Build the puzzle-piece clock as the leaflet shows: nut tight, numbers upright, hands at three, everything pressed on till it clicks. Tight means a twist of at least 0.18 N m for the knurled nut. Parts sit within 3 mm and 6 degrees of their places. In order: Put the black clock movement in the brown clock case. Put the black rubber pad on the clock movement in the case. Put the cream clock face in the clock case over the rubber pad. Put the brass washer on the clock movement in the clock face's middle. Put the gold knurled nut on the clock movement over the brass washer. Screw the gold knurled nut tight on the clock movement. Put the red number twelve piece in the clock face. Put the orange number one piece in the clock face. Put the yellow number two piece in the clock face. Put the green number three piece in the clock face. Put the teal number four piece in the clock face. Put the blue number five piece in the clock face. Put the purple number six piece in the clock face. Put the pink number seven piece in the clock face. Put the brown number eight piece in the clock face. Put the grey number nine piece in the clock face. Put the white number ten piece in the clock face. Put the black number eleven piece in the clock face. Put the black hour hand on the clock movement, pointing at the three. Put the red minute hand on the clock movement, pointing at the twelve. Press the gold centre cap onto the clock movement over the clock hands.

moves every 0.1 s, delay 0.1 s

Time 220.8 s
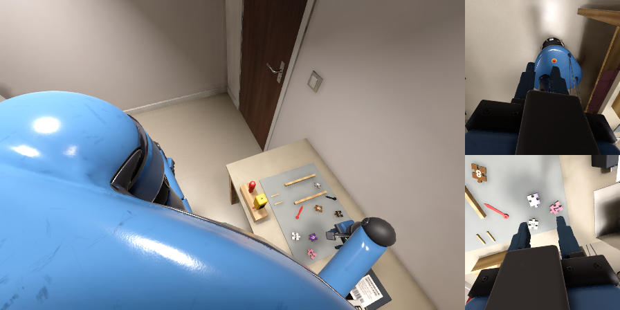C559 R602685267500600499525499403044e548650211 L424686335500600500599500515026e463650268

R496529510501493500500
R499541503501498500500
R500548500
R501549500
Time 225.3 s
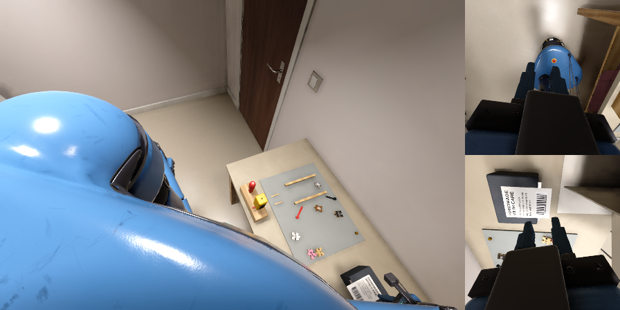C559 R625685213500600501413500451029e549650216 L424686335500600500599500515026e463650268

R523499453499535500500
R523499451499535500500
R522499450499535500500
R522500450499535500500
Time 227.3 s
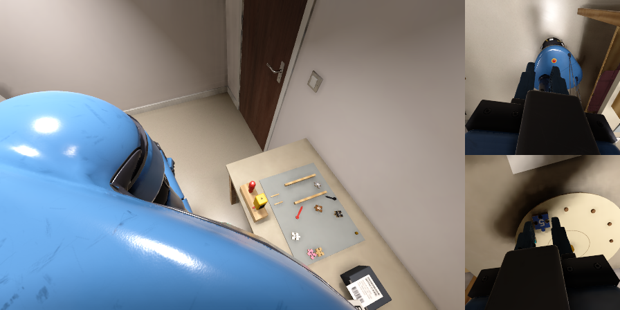C559 R657711143499600500469499595029e594635187 L424686335500600500599500515026e462650268

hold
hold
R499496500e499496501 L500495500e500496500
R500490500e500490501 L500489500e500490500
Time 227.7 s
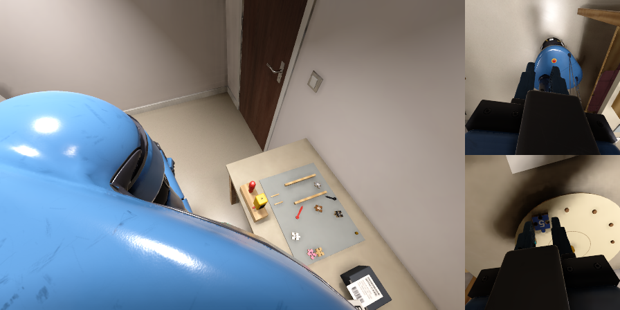C559 R658711143500600500469500595029e594635187 L424686335500600500599500515026e463650268

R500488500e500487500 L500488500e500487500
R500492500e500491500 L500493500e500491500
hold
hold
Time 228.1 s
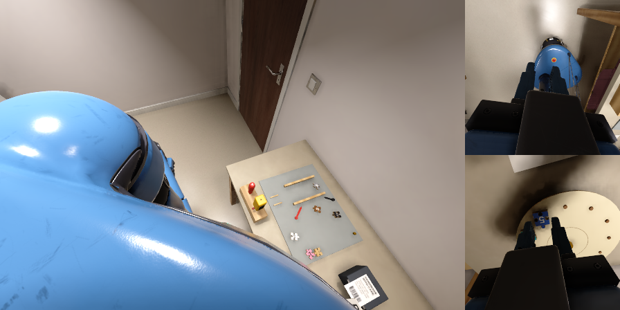C559 R658711143500600500469500595029e594635187 L424686335500600500599500515026e463650268

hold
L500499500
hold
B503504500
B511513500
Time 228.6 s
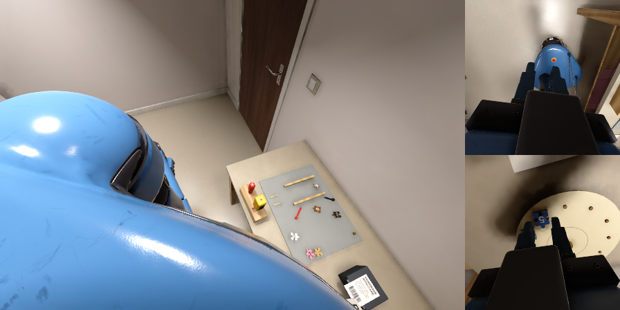C559 R658711143500600500469500595029e594635187 L424686335500600500599500515026e463650268

B518521500
B519522500
B514516500
hold
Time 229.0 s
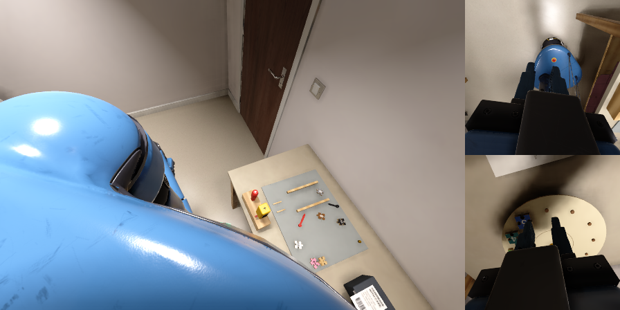C559 R658711142500600500469500595029e594635185 L424686334500600500599500515026e463650266

hold
hold
hold
hold
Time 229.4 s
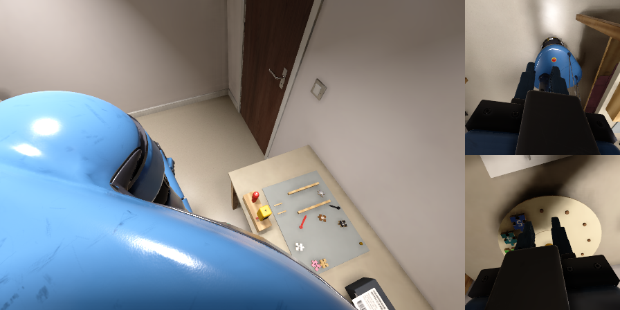C559 R657712144500600501469499595029e593635189 L424686335500600500599500515026e462650270

hold
hold
hold
hold
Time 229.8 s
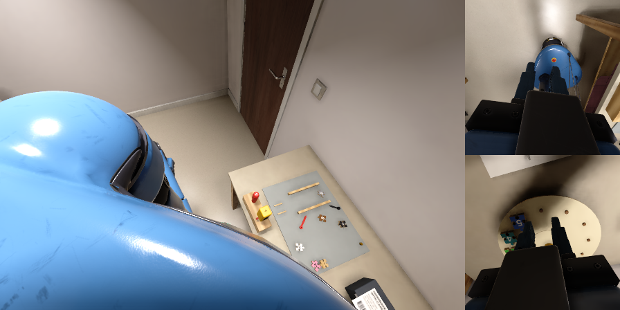C559 R658711142500600500469500595029e594635185 L424686334500600500599500515026e463650267

hold
R500492498
R499481503500499500500
R495473513500495500500
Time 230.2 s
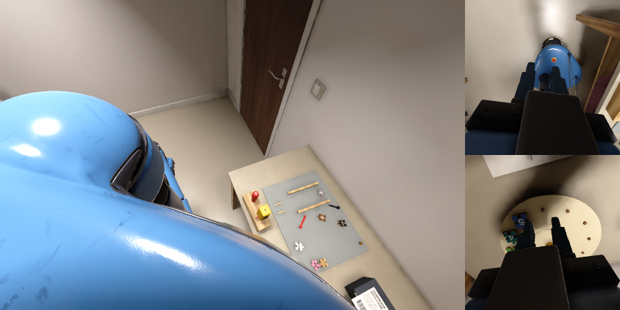C559 R657709144500600500468500595029e593636189 L424686335500600500599500515026e462650270

R492471524500491500500
R488481535500487500500
R484494543500483500500
R481500546500482501500
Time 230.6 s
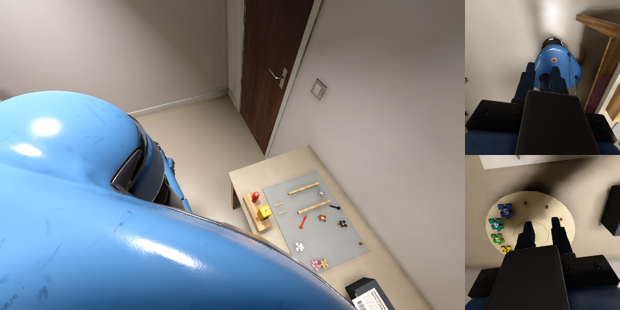C559 R654699154500600500454500589029e587641194 L424686334500600500599500515026e463650268

R481501547501481501533
R481501547501481500500
R481501548500481500500
R482501547500481500500
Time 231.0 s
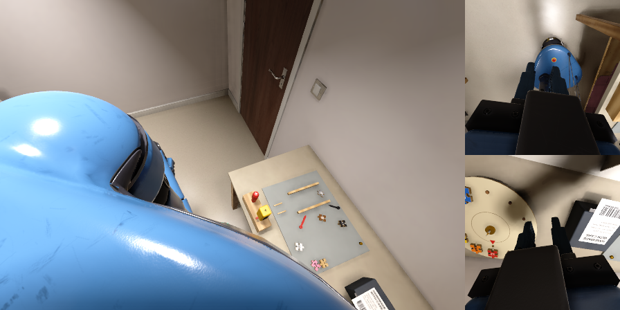C559 R645699176500600500430500572029e574647206 L424686335500600500599500515026e462650268

R482502546501482501500
R482501546501482501500
R483500546501481500500
R483501547501481500500
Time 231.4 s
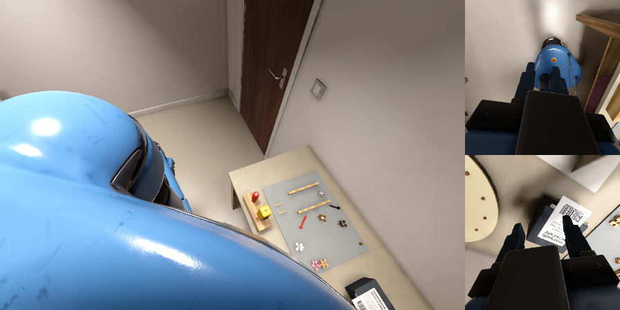C559 R637699196500600500413500549062e562650213 L424686335500600500599500515026e463650268

R483501547500482500500
R482500547500482500500
R482499547501481500500
R483499547501481500500
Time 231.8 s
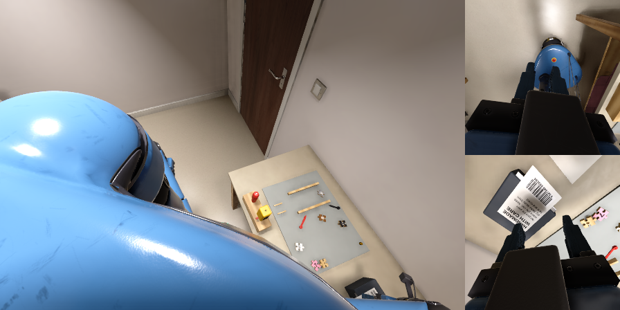C559 R630700217500600499402500522062e551650216 L424686335500600500599500515026e463650268

R483499546501482501500
R483499546501482501500
R484500544501482500500
R486502537501485500500
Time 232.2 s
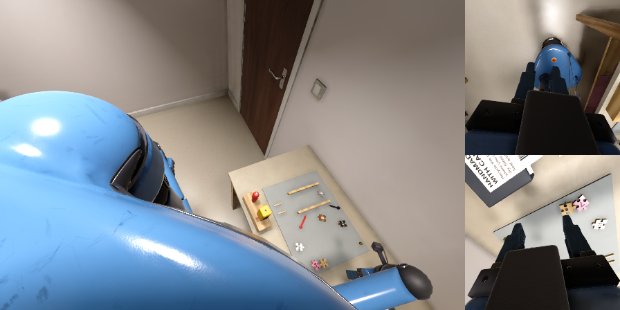C559 R622699238500600499400500493062e547650214 L424686335500600500599500515026e463650268

R489506528501489500500
R494515516
R498523506501498501500
R499527501
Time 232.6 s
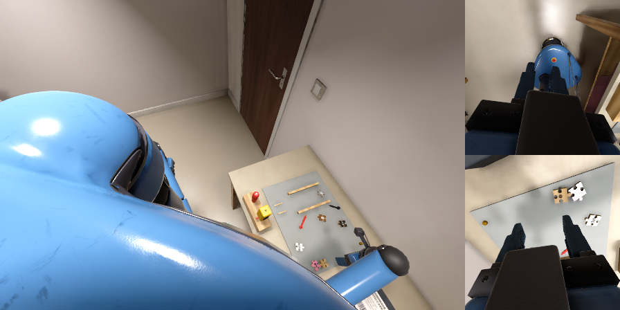C559 R618704248500600500402500480062e547650212 L424686335500600500599500515026e463650268

R500528500500500500500
R500522500
R501513501
R501505501
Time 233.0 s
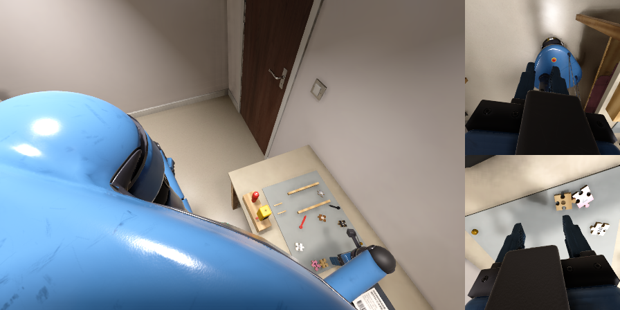C559 R618715248499600500402499479062e547650213 L424686335500600500599500515026e462650268

hold
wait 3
R500500500
R500500501
hold
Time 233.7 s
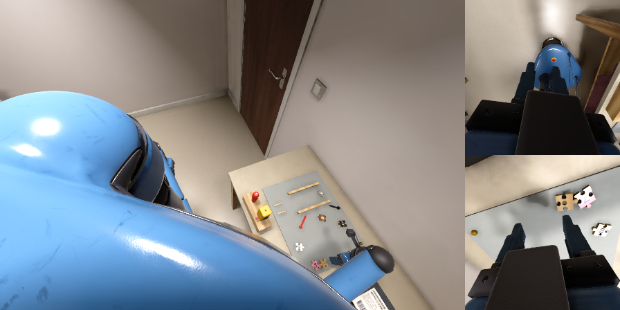C559 R618715248499600500402499479062e547650213 L424686335500600500599500515026e463650268

hold
hold
B498503500
B491509500
B482515500
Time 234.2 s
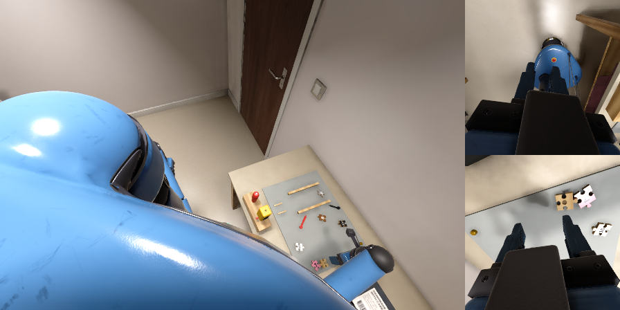C559 R618715249499600500402499479062e547650213 L424686335500600500599500515026e462650268

B478519499
B480517499
B487511500
hold
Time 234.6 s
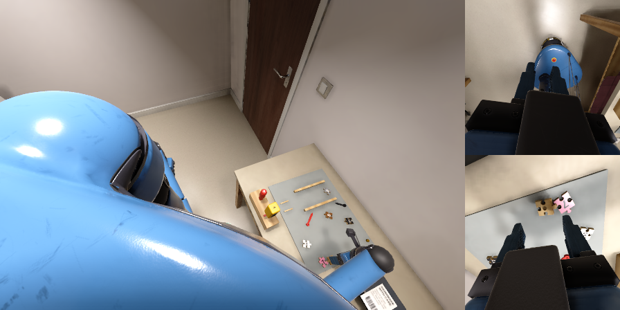C559 R619715249500600500402500479062e548650213 L425686335500600500599500515026e464650269

hold
hold
R503502501
hold
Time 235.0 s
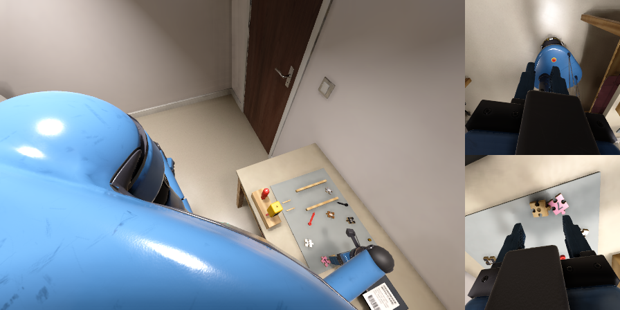C559 R617716248499600500402499479062e546650212 L424686334500600500599500515026e461650268

hold
hold
hold
hold
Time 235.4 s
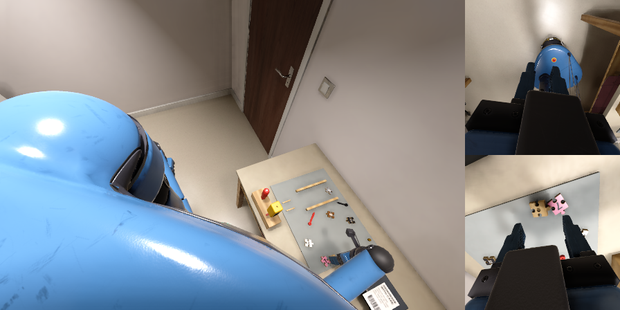C559 R619715249500600500402500479062e548650213 L425686335500600500599500515026e464650269

hold
R501501500500496500482
R500501500501492500500
R499502500502488500500
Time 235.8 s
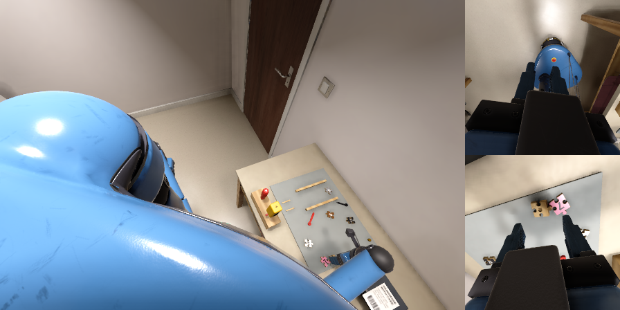C559 R617716248499600500403499477062e546650212 L424686334500600500599500515026e462650268

R500503500503484500500
R501503500502482501500
R502504501502482501500
R502504501502483501500
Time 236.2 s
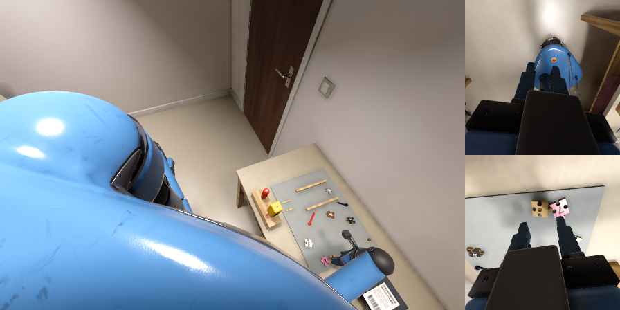C559 R619717249499600503411500455044e548650213 L424686335500600500599500515026e463650268

R501504500502483501500
R501503499502482501500
R500503499502482502500
R500504500502483502500
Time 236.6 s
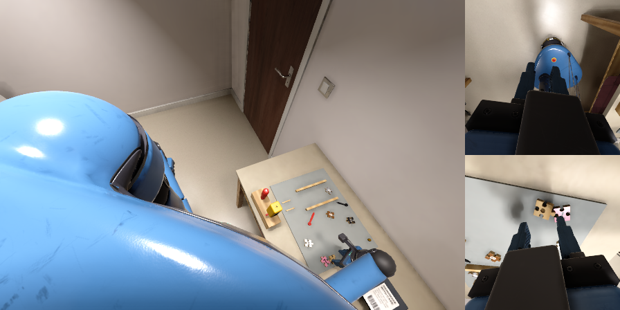C559 R619719249496600505426500433044e549650214 L424686335500600500599500515026e462650268

R502504500502483502500
R502503500502482502500
R501503500501482502500
R501503500501483502500
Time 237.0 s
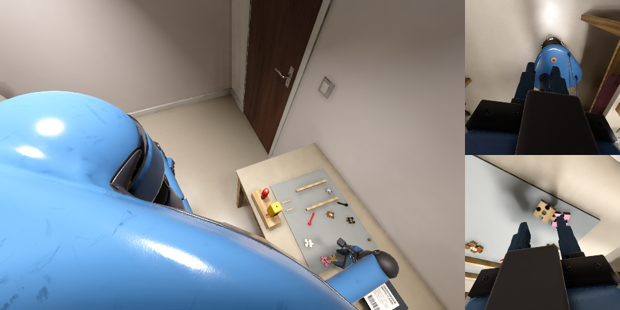C559 R619720249491599507447501415044e551650215 L424686335500600500599500515026e463650268

R501503500501483502500
R501504499501483502500
R502504499501482502500
R502503499501482502500
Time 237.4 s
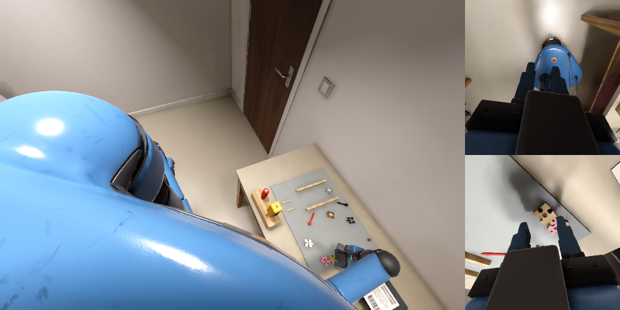C559 R620722249486599505472501404044e555650217 L424686335500600500599500515026e463650268

R501502499501483502500
R501503499500483503500
R501503500500482503500
R501504499500483502500
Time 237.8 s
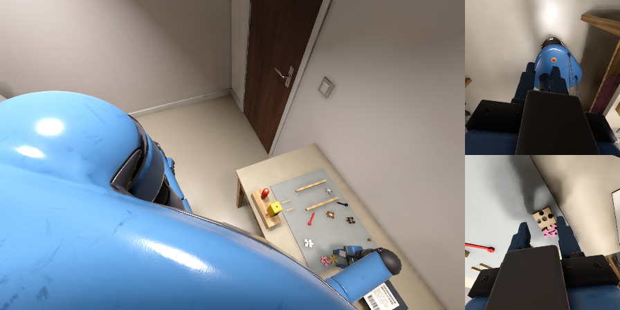C559 R621724248482598502499502400044e559650218 L424686335500600500599500515026e463650268

R501504499500484502500
R500503499500487502500
R499504499500491501500
R499508499
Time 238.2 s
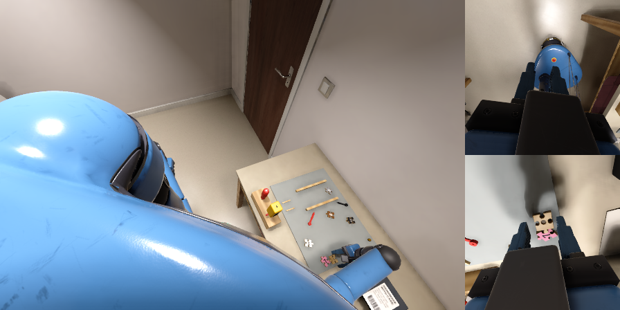C559 R621725248478598497523502403044e562650219 L424686335500600500599500515026e463650268

R499512500500499500500
R498511500
R498507500
R499503500
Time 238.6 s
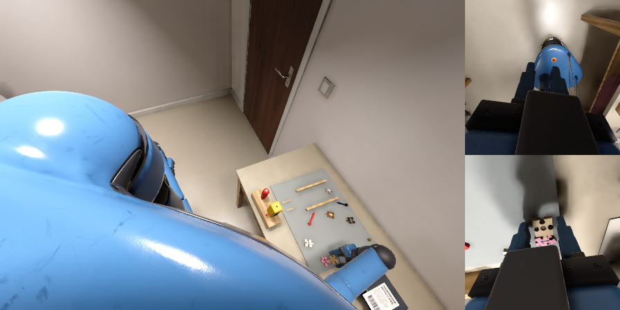C559 R620730248478597496527502404044e563650220 L424686335500600500599500515026e463650268

hold
R500500500
R500500500500500500485
hold
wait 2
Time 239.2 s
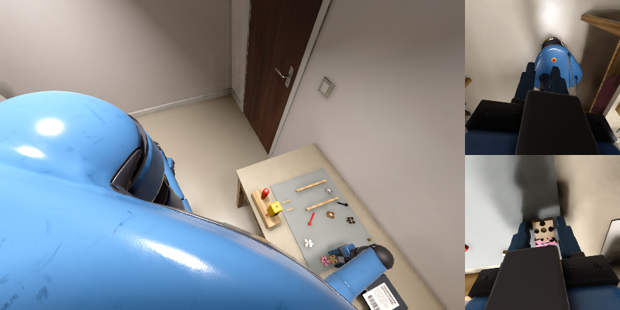C559 R620731248478598496527502404044e563650220 L424686335500600500599500515026e463650268

hold
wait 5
R499500499
hold
hold
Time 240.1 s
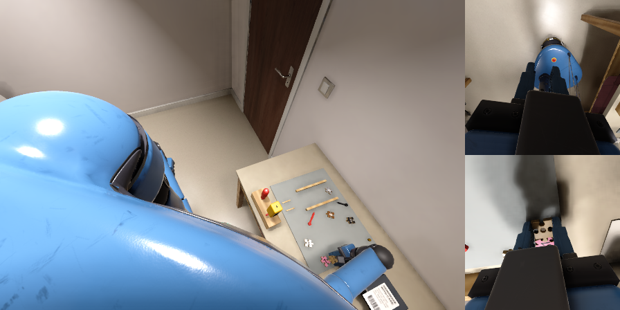C559 R620731248478598496527502404032e562650220 L424686335500600500599500515026e463650268

hold
R500490501500501500500
R499482504500504498500
R496487512500511495500
